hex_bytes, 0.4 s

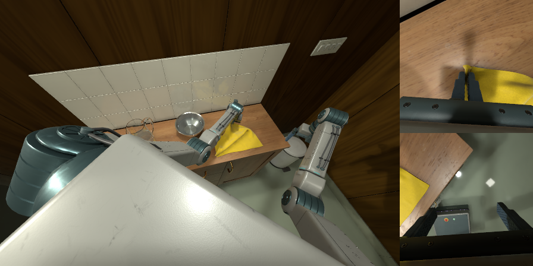R 520 613 341, 0 100 0, 85 0 -52, 110. L 222 756 600, 9 95 29, 96 0 -30, 5. Camera 1593, 0 83 56, 100 0 0

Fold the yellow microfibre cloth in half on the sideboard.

8008008008008008000007CD94A5A16EC862AE7F5D
